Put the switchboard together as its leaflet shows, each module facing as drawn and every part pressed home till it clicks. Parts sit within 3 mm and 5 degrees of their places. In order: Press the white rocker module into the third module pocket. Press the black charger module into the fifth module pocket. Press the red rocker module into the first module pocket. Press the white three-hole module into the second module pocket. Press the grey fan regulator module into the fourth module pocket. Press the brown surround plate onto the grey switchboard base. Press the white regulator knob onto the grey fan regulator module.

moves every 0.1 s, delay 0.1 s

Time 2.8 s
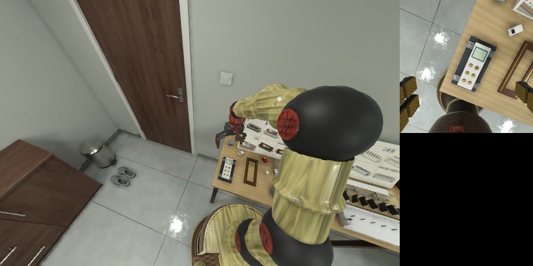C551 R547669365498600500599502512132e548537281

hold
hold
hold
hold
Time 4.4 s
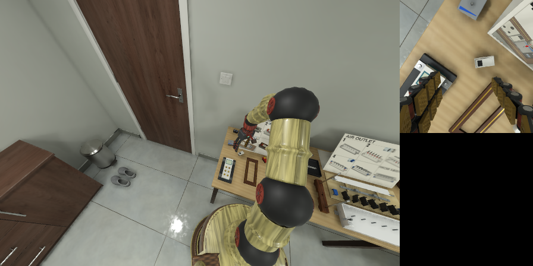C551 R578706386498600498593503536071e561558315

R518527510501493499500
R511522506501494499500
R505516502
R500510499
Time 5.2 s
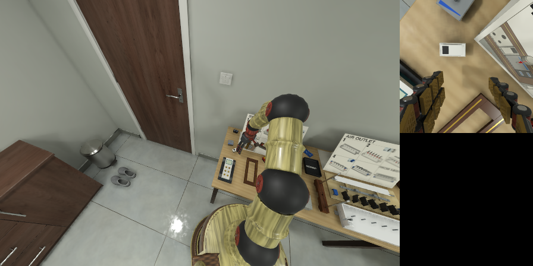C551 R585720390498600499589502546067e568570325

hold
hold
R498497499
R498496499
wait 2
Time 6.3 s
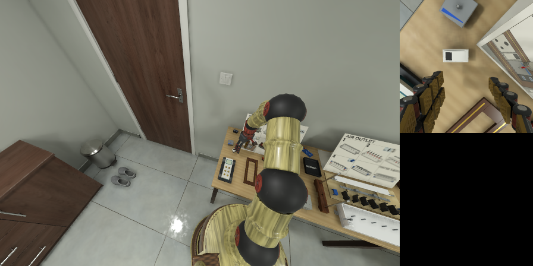C551 R581720393498600499590502543067e565571328

R485508509500503500500
R487512506
R491514503501501500500
R496514501501501500474
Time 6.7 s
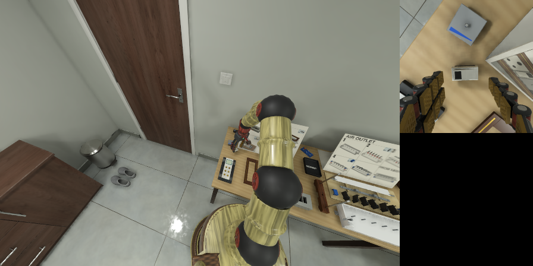C551 R575725397499600499592502540067e562576331

R499513500
R500509500
R500504499
hold
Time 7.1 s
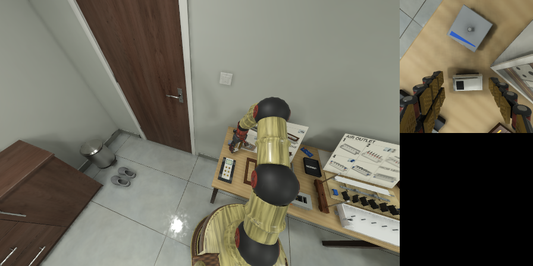C551 R575730397499600499592502540067e563579333

hold
R500498499500500500474
hold
hold
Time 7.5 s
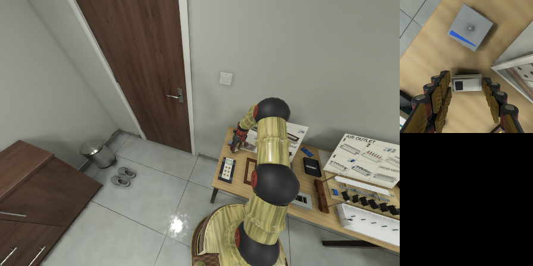C551 R575731397499600499592502540044e563579334

hold
hold
hold
hold
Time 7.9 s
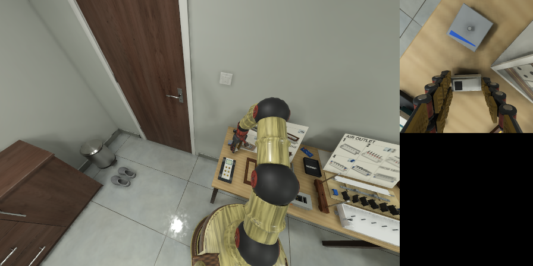C551 R575731397499600499592502540044e563579334

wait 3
R500489499
R501479498
R506467493500506500500
R513462484500512500500
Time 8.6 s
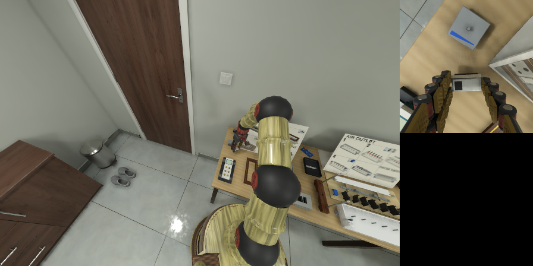C551 R576723396499600499593502537044e563574329

R523468473500519500500
R531480462500524500500
R537490456499529500500
R538494455499532500500
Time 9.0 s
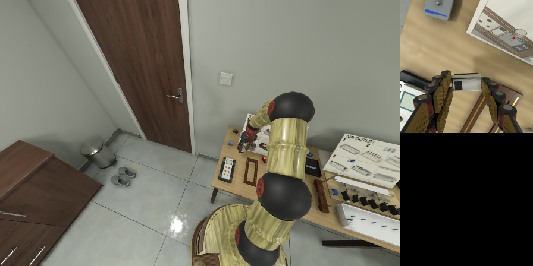C551 R586714384498600501600502509044e567565321

R537497453499533500500
R536498453499533500500
R537497454499533499500
R538498454499533499500
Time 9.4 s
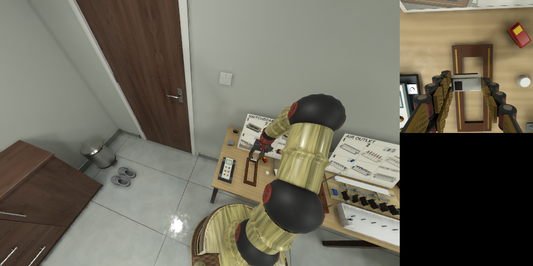C551 R602713365497600501592503462044e575560311

R538498454499533499500
R538498454499533499500
R538498454499533499500
R538498454499534499500
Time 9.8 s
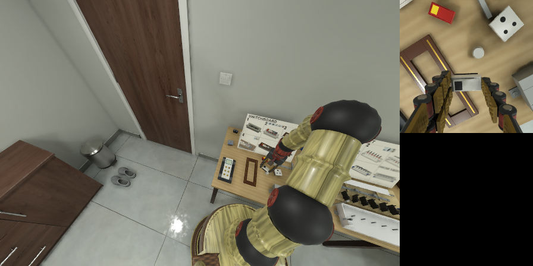C551 R620713344498600502559503419044e585557299

R537498453499534499500
R538497454499533499500
R538496455499533499500
R537497456499533499500
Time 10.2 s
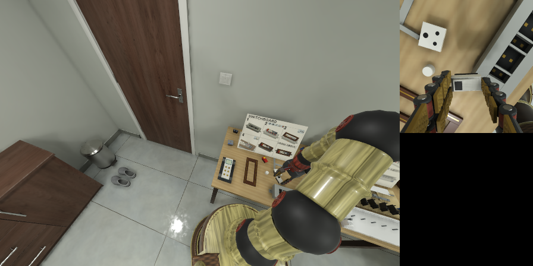C551 R634713327499600502519503402044e591556291

R534499459499530499500
R529501465499526499500
R522506473499521499500
R516509481499516499500
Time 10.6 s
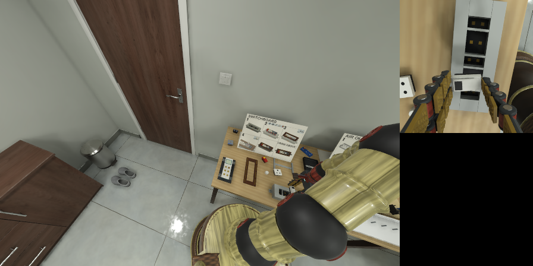C551 R647713311500600502477502403044e598556283

R509511490499509499500
R503509497
R500505500
hold
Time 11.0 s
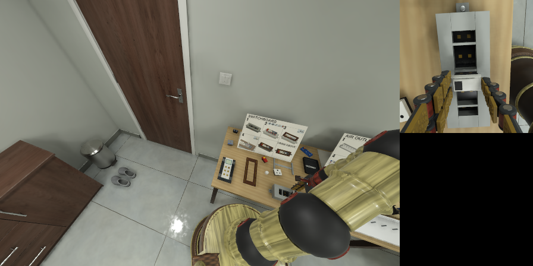C551 R650718308501600501466501406044e603560282

hold
hold
R499499499
R498500499500499500500
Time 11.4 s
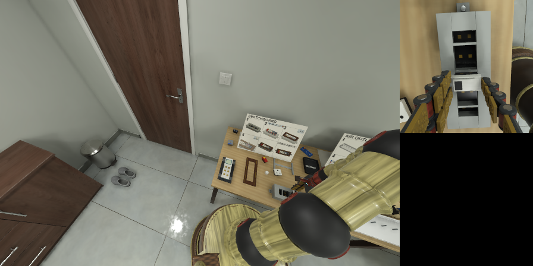C551 R650718308501600501466501406044e604560282

R497501499
R498502499
R499503499
R499504498
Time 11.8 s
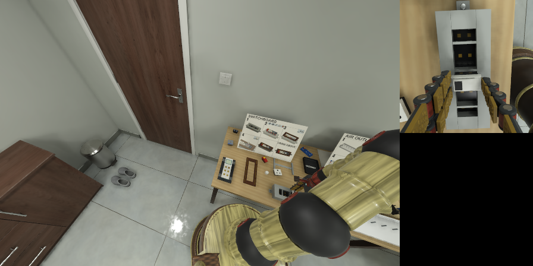C551 R650719308501600501467501406044e604560282

R499504498501500500500
R499504499
R499503499
R499505498
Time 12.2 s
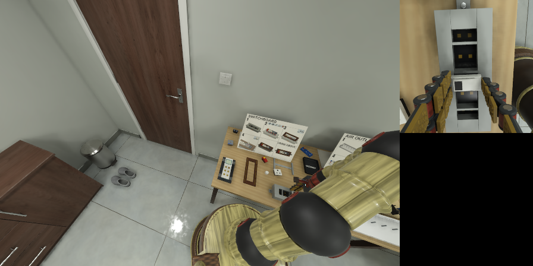C551 R650722308501600502467502406044e606562283

R499504498
R499505498
R499505499
R499506499
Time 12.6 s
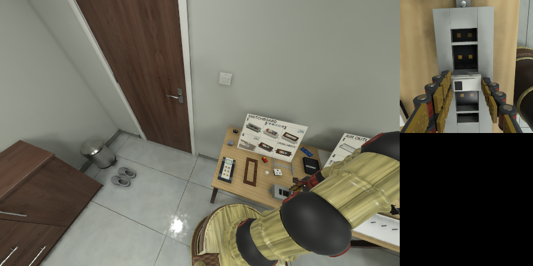C551 R650723308501600502467502406044e606563283

R499507499
R499508499
R499507499
hold
